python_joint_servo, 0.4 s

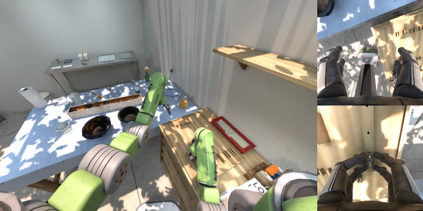R joints 11 -26 46 90 123 144 3, 391 -258 43, -1 0 -100, -33 95 0, 13, tips 19 -15 147, 18 15 147, -18 15 147, -18 -14 147. L joints -23 66 -12 63 110 159 -137, 635 -38 236, 0 0 -100, 0 -100 0, 126, tips 18 74 147, 18 -74 147, -18 -74 147, -18 74 147. Torso joints 784. Base. Camera 117 -6 786, 73 -4 -69, -6 -100 0
right.servo_j([0.187, -0.455, 0.804, 1.576, 2.150, 2.506, 0.060])
right.gripper.move(0.013)
right.move_thumb(0.019, -0.015, 0.147)
right.move_index(0.018, 0.015, 0.147)
right.move_middle(-0.018, 0.015, 0.147)
right.move_ring(-0.018, -0.014, 0.147)
left.servo_j([-0.402, 1.160, -0.213, 1.092, 1.921, 2.779, -2.389])
left.gripper.move(0.126)
left.move_thumb(0.018, 0.074, 0.147)
left.move_index(0.018, -0.074, 0.147)
left.move_middle(-0.018, -0.074, 0.147)
left.move_ring(-0.018, 0.074, 0.147)
torso.move(0.784)
base.move(0.000, 0.000, 0.000)

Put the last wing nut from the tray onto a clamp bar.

right.servo_j([0.191, -0.452, 0.799, 1.577, 2.154, 2.500, 0.062])
right.gripper.move(0.002)
right.move_thumb(0.019, -0.008, 0.147)
right.move_index(0.018, 0.008, 0.147)
right.move_middle(-0.018, 0.008, 0.147)
right.move_ring(-0.018, -0.007, 0.147)
